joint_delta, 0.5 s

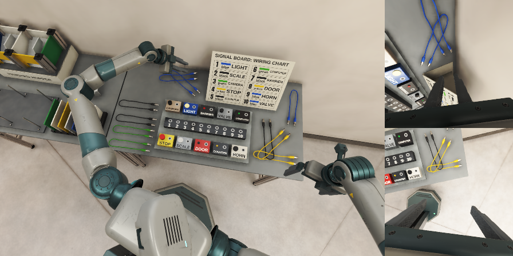R joints -13 129 24 121 -53 77 -140, 437 -373 330, 0 0 -100, 0 -100 0, 128. L joints 87 60 -84 94 -87 53 -42, 745 333 191, 51 -41 -76, 85 37 38, 28. Torso joints 714. Base. Camera 150 -52 1157, 30 17 -94, 50 -87 0

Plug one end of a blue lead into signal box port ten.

R500501500499501501499500 L333509525394661271564500 T499 B500500500
